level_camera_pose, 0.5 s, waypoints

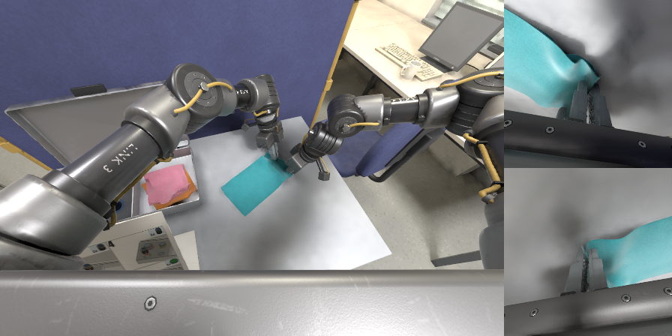R 141 581 383, -26 95 15, -74 -10 -66, 5. L 86 580 446, 24 94 -25, 53 8 85, 5. Base. Head 0 56. Camera 600, 0 83 56, 100 0 0
R535645346474595515426490434005 L521645362524594475553508585005 B500500500 E500500

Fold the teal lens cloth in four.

R534638345472595514426488434000 L520638360524594474556509583000
